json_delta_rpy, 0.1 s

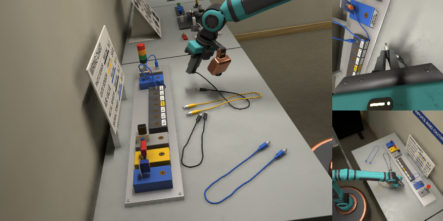R 552 -424 88, 36 -29 -88, -91 -32 -26, 12. Camera 1005 703 627, -24 -83 -50, -93 35 -14

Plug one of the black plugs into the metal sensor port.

{"arm": {"position": {"x": -0.3, "y": -6.9, "z": 3.0}, "rotation": {"roll": 2.1, "pitch": -1.6, "yaw": -2.6}, "grip": 0.00}}
